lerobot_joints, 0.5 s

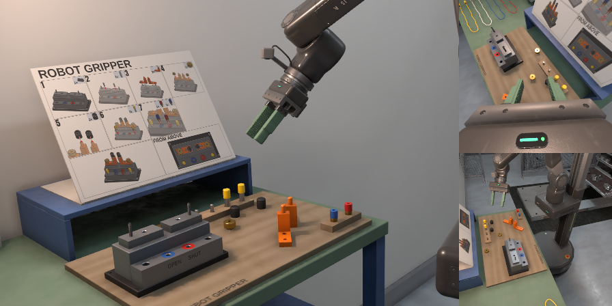R joints 4 26 96 53 42 92, 551 46 1063, 45 50 -74, 74 -67 0, 50. Torso joints 515. Base. Camera -28 998 1308, 55 -80 -25, -83 -55 -6
{"j1.pos": 3.9, "j2.pos": 25.8, "j3.pos": 96.1, "j4.pos": 52.6, "j5.pos": 42.0, "j6.pos": 92.4, "grip.pos": 46, "t1.pos": 515.0, "forward.pos": 0.0, "left.pos": 0.0, "turn_left.pos": 0.0}

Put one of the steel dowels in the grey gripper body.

{"j1.pos": 4.9, "j2.pos": 41.9, "j3.pos": 83.4, "j4.pos": 53.5, "j5.pos": 49.6, "j6.pos": 79.3, "grip.pos": 29, "t1.pos": 515.0, "forward.pos": 0.0, "left.pos": 0.0, "turn_left.pos": 0.0}
